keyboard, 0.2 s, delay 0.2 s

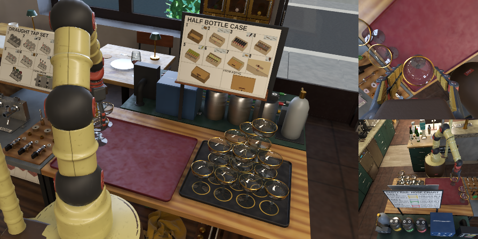R -302 757 1127, -1 100 1, 60 1 -80, 89. Camera 944, 4 54 84, 100 -7 0

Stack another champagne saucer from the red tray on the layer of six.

> d44 r19 s7 q1 x6
